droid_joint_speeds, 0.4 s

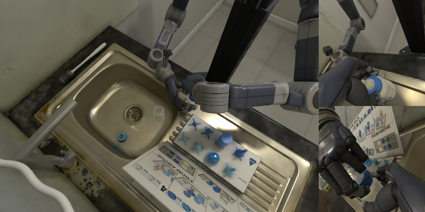R joints 35 17 -59 81 90 -53 0, 443 81 211, -36 90 -25, 93 37 1, 47, tips 16 16 124, 21 77 125, 4 78 125, -12 80 121, -28 75 109. L joints 27 62 -63 76 93 -103 -82, 443 79 248, 0 0 -100, 62 78 0, 35, tips 14 -21 124, 23 -71 125, 6 -72 125, -10 -43 56, -22 -41 51. Torso joints 636. Base. Camera 748 197 835, -28 -30 -91, -66 75 -4

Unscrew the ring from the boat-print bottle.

[0.00, 0.00, 0.00, -0.01, 0.01, 0.00, -0.01, 0.67, 0.000, 0.000, 0.000, 0.000, 0.000, 0.000, 0.000, 0.000, 0.000, 0.000, 0.000, 0.000, 0.000, 0.000, 0.000, 0.47, -0.36, -0.01, 0.72, -0.55, 0.59, 1.41, 0.78, -0.001, 0.022, 0.012, 0.002, -0.007, 0.002, 0.000, -0.009, 0.005, 0.000, 0.000, 0.000, 0.000, 0.000, 0.000, 0.002, 0.000, 0.000, 0.000]
